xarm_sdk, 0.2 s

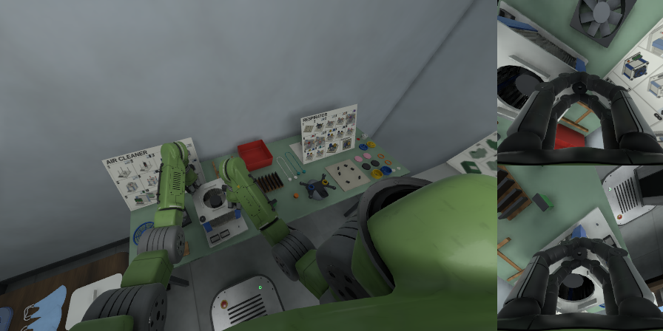R 447 -98 174, 0 0 -100, -87 49 0, 0, tips 19 -4 145, 18 5 145, -18 5 147, -18 -4 146. L 592 76 175, 0 0 -100, 79 61 0, 0, tips 19 4 145, 18 -4 146, -18 -4 145, -18 4 146. Base. Head -21 52. Camera 105 -25 888, 58 -22 -79, -35 -94 0
right.set_servo_cartesian([446.7, -98.2, 174.3, 179.9, 0.1, -119.4])
right.set_gripper_position(0)
right.move_thumb(18.6, -4.4, 145.5)
right.move_index(18.4, 5.0, 145.0)
right.move_middle(-18.4, 5.3, 146.6)
right.move_ring(-18.4, -3.9, 145.7)
left.set_servo_cartesian([591.9, 76.1, 175.1, -179.9, 0.2, 127.8])
left.set_gripper_position(0)
left.move_thumb(18.8, 4.1, 145.4)
left.move_index(18.4, -3.6, 145.8)
left.move_middle(-18.4, -4.1, 145.1)
left.move_ring(-18.4, 3.6, 146.2)
base.move(0.0, 0.0, 0.0)
head.move(-20.6, 51.6)

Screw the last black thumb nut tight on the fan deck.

right.set_servo_cartesian([447.2, -99.7, 174.7, 179.9, 0.1, -144.9])
right.move_thumb(18.5, 19.1, 130.8)
right.move_index(18.4, -27.0, 122.3)
right.move_middle(-18.4, -32.0, 120.0)
right.move_ring(-18.4, 30.4, 121.1)
left.set_servo_cartesian([591.9, 75.8, 174.2, -179.8, 0.2, 102.3])
left.set_gripper_position(1)
left.move_thumb(18.8, -19.8, 130.4)
left.move_index(18.4, 30.4, 121.3)
left.move_middle(-18.4, 28.9, 122.1)
left.move_ring(-18.4, -31.4, 120.8)
base.move(0.1, -0.1, 0.0)
head.move(-20.5, 51.6)
